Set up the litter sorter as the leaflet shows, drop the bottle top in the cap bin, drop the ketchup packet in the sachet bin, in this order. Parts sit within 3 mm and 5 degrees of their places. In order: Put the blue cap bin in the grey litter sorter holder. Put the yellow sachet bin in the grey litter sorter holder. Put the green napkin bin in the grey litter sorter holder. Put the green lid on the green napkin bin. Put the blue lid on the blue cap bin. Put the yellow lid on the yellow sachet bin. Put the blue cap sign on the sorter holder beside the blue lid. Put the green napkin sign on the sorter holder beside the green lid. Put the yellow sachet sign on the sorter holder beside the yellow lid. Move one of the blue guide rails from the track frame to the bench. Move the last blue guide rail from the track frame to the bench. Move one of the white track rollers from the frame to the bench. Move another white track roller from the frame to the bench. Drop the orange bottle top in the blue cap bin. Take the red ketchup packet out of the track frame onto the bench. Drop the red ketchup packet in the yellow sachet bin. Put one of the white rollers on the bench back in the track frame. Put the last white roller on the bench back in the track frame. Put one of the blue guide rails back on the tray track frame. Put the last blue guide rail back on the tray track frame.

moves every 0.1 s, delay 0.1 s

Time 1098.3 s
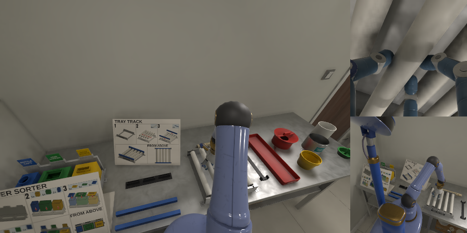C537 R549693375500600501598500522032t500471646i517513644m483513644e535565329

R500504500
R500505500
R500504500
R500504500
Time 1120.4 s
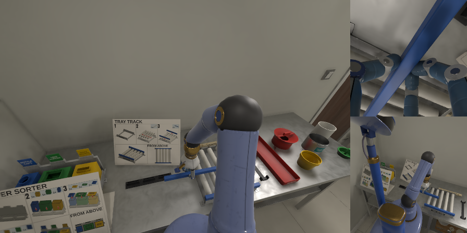C537 R519680363500600499477501597010t500481645i506508642m494508641e533553316

R536497544e522516517
R533497545
R530498547
R527499548
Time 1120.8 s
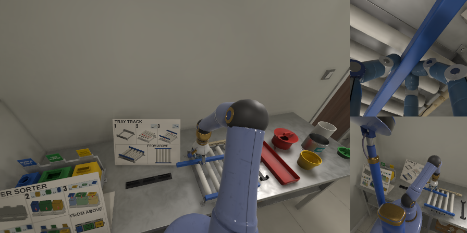C537 R534678383500600499477501597010t500481645i506508641m494508641e542561324

R526500549
R524502550501500499500
R520504549
R515508544
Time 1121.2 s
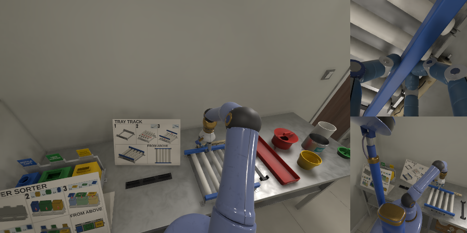C537 R545679404500600499477501597010t500481645i506508641m495508641e546576335

R512513536501500499500
R508516524
R503516513
R500510506
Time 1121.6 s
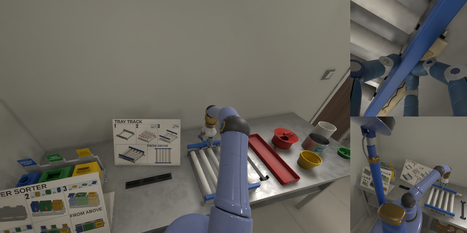C537 R549686415501600498477502597010t500481645i506508641m495508641e546589343

R500504502
hold
R500500500
hold
hold
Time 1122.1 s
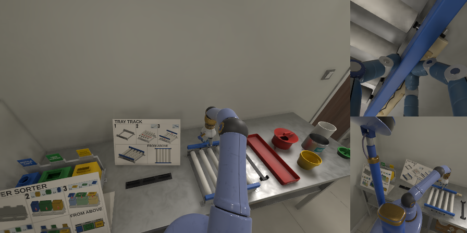C537 R549687416501600499477501597010t500481645i506508641m495508641e546590343

hold
R499502499499500498500
R498504499498500496500
R498505500498501496500
R499505500499501497500
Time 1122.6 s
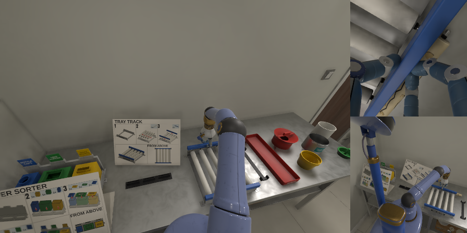C537 R549688416505600497477503597010t500481645i506508641m495508641e544591344

R500504500
R500504500
R500504500
R499504500
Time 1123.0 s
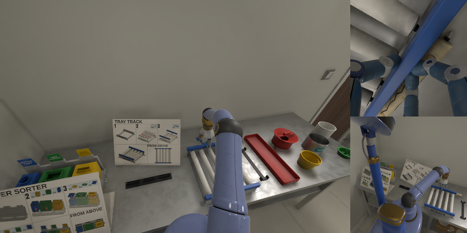C537 R549690416506600497478504597010t500481645i506508641m495508641e543593345

R499504500
R500504500
R500505499
hold
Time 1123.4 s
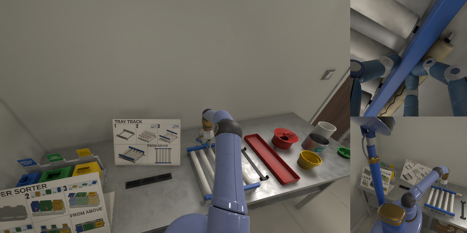C537 R549692416506600497478504597010t500481645i505508641m495508641e543593345

hold
R499501500
R499499500
R499498500
hold
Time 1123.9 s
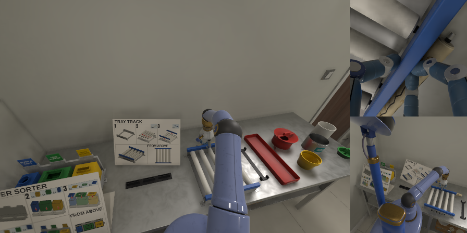C537 R549692416506600497478505597010t500481645i505508641m494508641e543593345

hold
R499499500
R499500500t500516492i488490491m511490491
Rt500506497i496496497m504496497
Rt500499500i501500500m499500500
Rt500499500i501501500m499501500
Rt500499500i502501500m499501500
Rt500498500i502501500m498501500
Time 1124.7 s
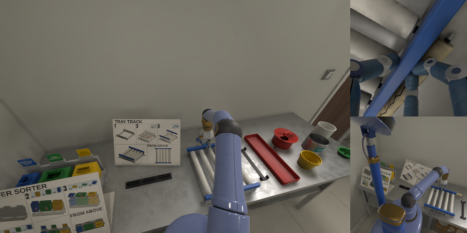C537 R548692416506600497478504597014t500478646i507510642m493509642e543593345

Rt500497500i503501500m497501500
Rt500497499
Rt500498500i506502502m494502502
Ri509502503m492502503
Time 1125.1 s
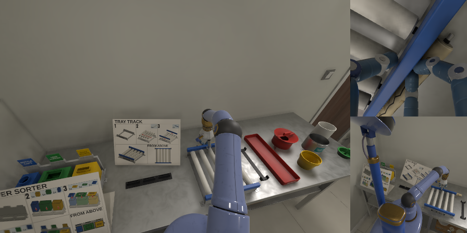C537 R548692416506600497478504597019t500475645i510511642m490511642e543593345

Rt500500501i510502504m490502504
R501498500t500500501i508501503m492501503
R501494499t500499501i505501502m494501502
R500484499i503501501
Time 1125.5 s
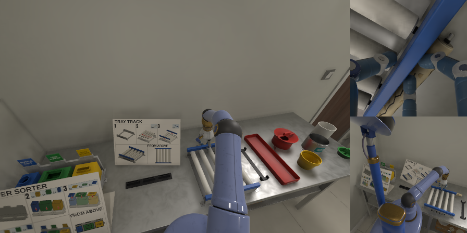C537 R549691416506600497478504597032t500475646i520512646m480512646e543592345

R499474497
R498463491
R498457483t500497500i503501500m497501500
R497458476t500492500i508504500m492504500
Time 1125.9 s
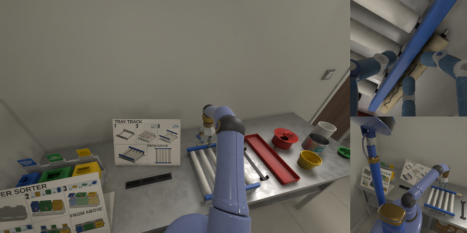C537 R548678413506600497478504597035t500474647i522513646m478513646e543581339

R497465472t500487500i512507500m488507500e503463475
R497475476t500484500i515509500m485509500
R498483483t500482500i516509500m484509500
R499491491t500485500i514508500m486508500
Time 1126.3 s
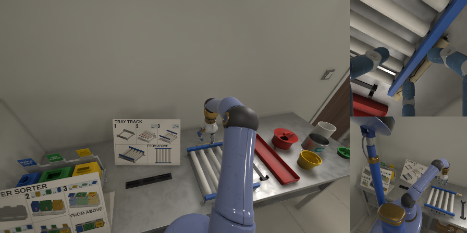C537 R547665403507600498478504597064t500459647i534520647m465520646e543568330

R500496496i509505500m491505500
hold
R500499500
hold
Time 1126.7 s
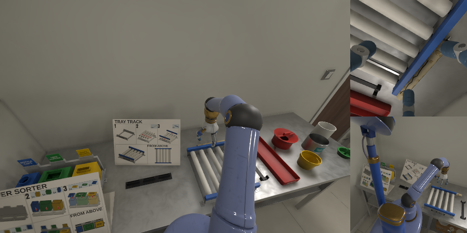C537 R546663401506600497478504597089t500447647i545526647m455526646e543567329

hold
hold
hold
hold
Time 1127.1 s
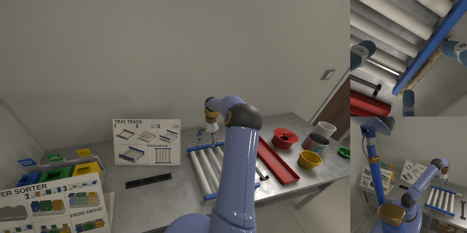C537 R546663401506600497478504597089t500447647i545527647m455526646e543567329

hold
hold
hold
hold
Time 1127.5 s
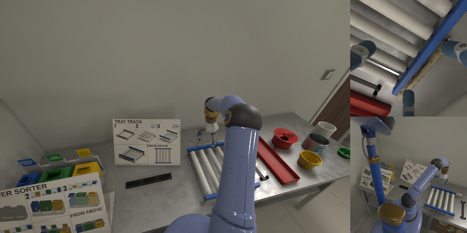C537 R546663401506600497478504597089t500447647i545527647m455526646e543567329

done
